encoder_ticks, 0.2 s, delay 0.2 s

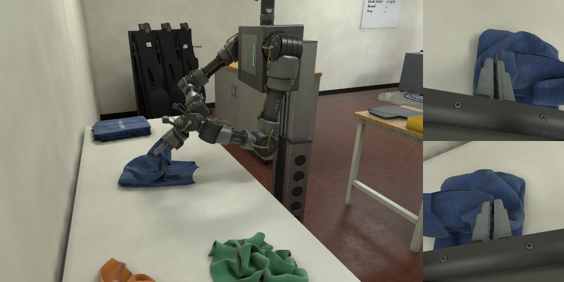R joints 55 7 -100 97 3 -92 98, 544 24 956, 81 -3 -58, -4 -100 0, 5. L joints 8 0 4 109 -35 -63 19, 587 193 959, 75 -22 -62, -28 -96 0, 3. Torso joints 868. Base. Camera 575 1356 1446, -17 -91 -36, -98 20 -2
2679,2128,913,3156,2080,1001,3168,5,2135,2053,2090,3291,1644,1334,2269,3,868,0,0,2048

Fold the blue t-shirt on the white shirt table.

2689,2083,769,3119,2112,1000,3269,0,2037,2075,2064,3283,1751,1444,2188,0,868,0,0,2048
